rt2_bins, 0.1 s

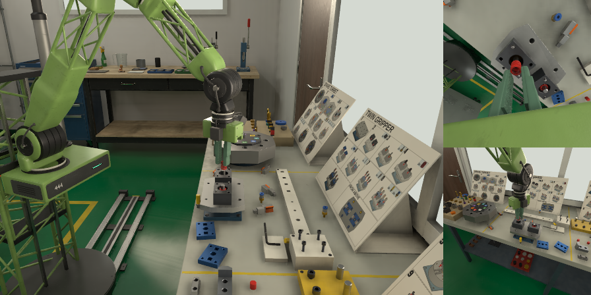R 807 -4 127, 0 0 -100, 99 -17 0, 17. Camera 1154 -875 535, -35 87 -35, 93 37 0

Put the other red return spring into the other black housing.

0 129 128 126 128 128 128 232
